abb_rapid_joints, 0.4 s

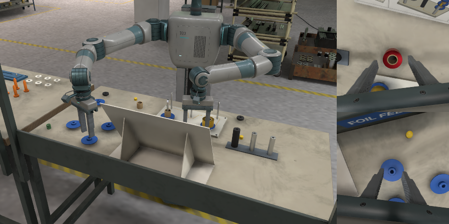R joints 86 34 -86 54 -93 89 -128, 778 -366 55, 0 1 -100, -53 -85 -1, 48. L joints 90 23 -94 85 -90 86 -110, 670 95 58, 0 0 -100, 15 -99 0, 80. Torso joints 678. Base. Camera 1822 189 787, -86 -16 -48, -20 98 2
T_ROB_R: MoveAbsJ [86.4,33.7,-86.1,53.6,-93.4,89.2,-128.2], vmax, fine, tool0;
T_ROB_R: g_MoveTo 47.6;
T_ROB_L: MoveAbsJ [90.2,23.1,-93.9,84.9,-89.7,85.9,-109.5], vmax, fine, tool0;
T_ROB_L: g_MoveTo 79.9;
Set_torso [678.2];
Set_base [0.0,0.0,0.0];

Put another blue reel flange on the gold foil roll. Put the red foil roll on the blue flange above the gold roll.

T_ROB_R: MoveAbsJ [86.2,33.7,-86.2,53.8,-93.4,89.1,-128.0], vmax, fine, tool0;
T_ROB_L: MoveAbsJ [89.9,23.1,-94.0,84.8,-89.9,85.6,-109.7], vmax, fine, tool0;
Set_base [0.1,-0.1,0.0];
